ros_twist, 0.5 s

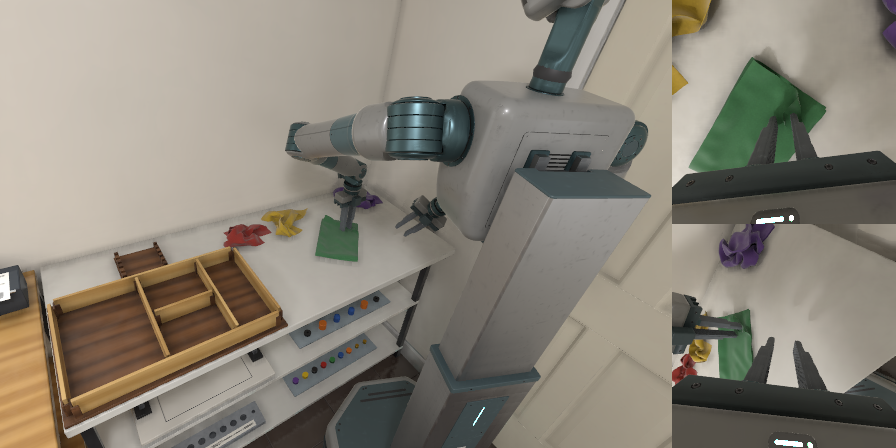R 494 -29 79, 47 33 -82, -43 -72 -54, 34. L 614 162 11, 0 0 -100, 45 -89 0, 24. Base. Camera -566 563 855, 79 -24 -56, -21 -97 12

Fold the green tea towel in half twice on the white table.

right_twist: {linear: {x: 0.000, y: 0.000, z: 0.000}, angular: {x: 0.00, y: 0.00, z: 0.00}}
right_gripper: {position: 0.034}
left_twist: {linear: {x: 0.001, y: 0.000, z: -0.004}, angular: {x: 0.00, y: -0.01, z: 0.00}}
left_gripper: {position: 0.019}
cmd_vel: {linear: {x: 0.000, y: 0.000}, angular: {z: 0.000}}
